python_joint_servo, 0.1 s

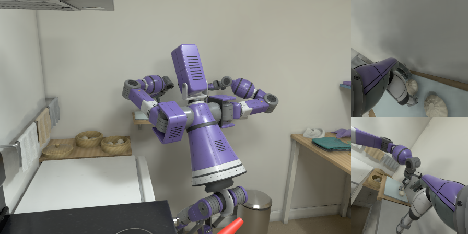R joints -63 76 128 140 126 -46 -8, 353 -198 294, 31 35 -88, 59 66 47, 96, tips 15 -12 123, 21 106 124, 4 106 125, -13 107 122. L joints 143 17 -96 96 -105 99 -75, 546 17 201, 0 0 -100, -87 -49 0, 57, tips 15 -11 124, 24 -83 125, 7 -83 125, -10 -40 66. Torso joints 368. Base. Camera -1124 892 724, 81 -51 -29, -53 -85 2
right.servo_j([-1.096, 1.332, 2.237, 2.440, 2.201, -0.809, -0.138])
right.gripper.move(0.096)
right.move_thumb(0.015, -0.012, 0.123)
right.move_index(0.021, 0.106, 0.124)
right.move_middle(0.004, 0.106, 0.125)
right.move_ring(-0.013, 0.107, 0.122)
left.servo_j([2.491, 0.294, -1.668, 1.681, -1.825, 1.736, -1.309])
left.gripper.move(0.057)
left.move_thumb(0.015, -0.011, 0.124)
left.move_index(0.024, -0.083, 0.125)
left.move_middle(0.007, -0.083, 0.125)
left.move_ring(-0.010, -0.040, 0.066)
torso.move(0.368)
base.move(0.000, 0.000, 0.000)

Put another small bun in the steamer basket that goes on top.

left.servo_j([2.486, 0.297, -1.671, 1.688, -1.829, 1.732, -1.304])
left.move_index(0.023, -0.083, 0.125)
